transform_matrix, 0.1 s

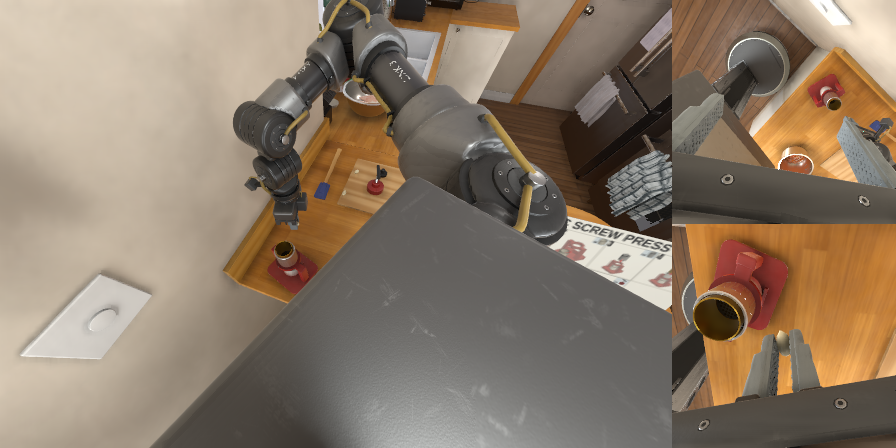R 408 -232 1107, 0 0 -100, 63 -78 0, 13. L 309 88 1511, 0 0 -100, 74 -67 0, 110. Base. Head -49 57. Camera 96 -53 1628, 36 -41 -84, -75 -66 0
right matrix: 0.775 0.632 0.001 0.408 0.632 -0.775 -0.003 -0.232 -0.001 0.002 -1.000 1.107; gripper: 0.013
left matrix: 0.671 0.742 0.003 0.309 0.742 -0.671 0.004 0.088 0.004 0.000 -1.000 1.511; gripper: 0.110
base: 0.000 0.000 0.000
head: -0.850 0.999

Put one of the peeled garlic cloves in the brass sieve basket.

right matrix: 0.775 0.632 -0.003 0.398 0.632 -0.775 0.001 -0.187 -0.002 -0.002 -1.000 1.111; gripper: 0.010
left matrix: 0.671 0.741 0.003 0.309 0.741 -0.671 0.003 0.089 0.004 0.000 -1.000 1.511
head: -0.848 0.998
